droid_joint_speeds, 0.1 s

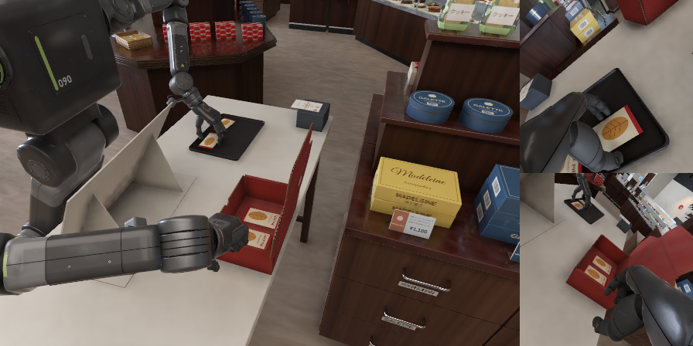R joints 55 46 -61 79 106 -69 -69, 479 -195 941, 0 10 -99, 3 99 10, 25, tips 15 19 124, 15 74 125, 6 44 75, -10 40 66, -22 39 60. L joints 24 92 -97 126 -35 -36 118, 195 374 818, 1 -3 -100, -100 4 -1, 63, tips 15 -8 124, 24 -86 125, 6 -85 125, -10 -40 66, -22 -39 60. Torso joints 390. Base. Camera 667 -560 1470, -22 75 -62, 96 29 1

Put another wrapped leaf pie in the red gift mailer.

[0.00, 0.00, 0.00, 0.00, 0.00, 0.00, 0.00, 0.74, 0.000, 0.000, 0.000, 0.000, 0.000, 0.000, 0.000, 0.000, 0.000, 0.000, 0.000, 0.000, 0.000, 0.000, 0.000, 0.00, 0.00, 0.00, 0.00, 0.00, 0.00, 0.00, 0.34, 0.000, 0.000, 0.000, 0.000, 0.000, 0.000, 0.000, 0.000, 0.000, 0.000, 0.000, 0.000, 0.000, 0.000, 0.000, 0.000, 0.000, 0.000, 0.00]
